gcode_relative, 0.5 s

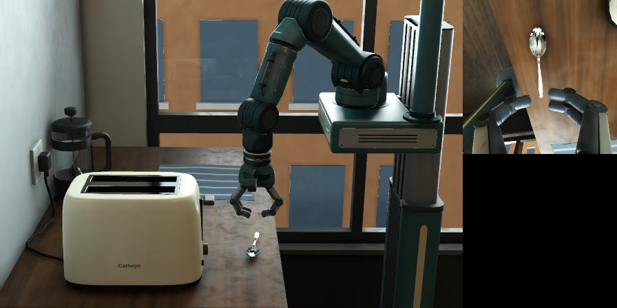R 335 356 62, 0 0 -100, 99 -13 0, 22, tips 0 -19 108, 10 17 109, -10 18 109. Camera 401 1898 724, -1 -95 -32, -100 1 1

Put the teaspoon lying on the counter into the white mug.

G91 G1 X0.1 Y1.1 Z-54.1 A-0.1 B0.0 C1.1 S22.0
